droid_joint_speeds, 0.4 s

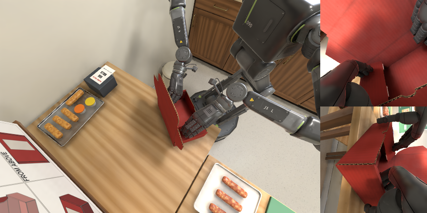R joints 94 12 -120 93 25 -28 32, 521 83 897, 63 -2 -78, 6 100 2, 30, tips 15 24 124, 21 69 125, 4 69 125, -13 70 121, -28 72 110. L joints 60 63 -79 126 16 -74 79, 466 270 920, 25 12 -96, -96 -11 -27, 96, tips 15 12 123, 21 -106 124, 4 -106 125, -12 -107 121, -28 -105 102. Torso joints 323. Base. Camera 682 444 1539, -15 -45 -88, -94 34 -1

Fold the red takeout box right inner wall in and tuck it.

[0.00, 0.00, 0.00, -0.01, 0.02, 0.02, 0.00, 0.78, 0.000, 0.012, 0.000, 0.001, -0.014, -0.001, 0.000, -0.010, 0.001, 0.000, -0.011, 0.000, 0.000, -0.013, 0.000, 0.10, 0.02, 0.05, -0.01, 0.30, -0.02, -0.15, 0.00, 0.000, 0.000, 0.000, 0.000, 0.000, 0.000, 0.000, 0.000, 0.000, 0.000, 0.000, 0.000, 0.000, 0.000, 0.000, 0.000, 0.000, 0.000, 0.000]
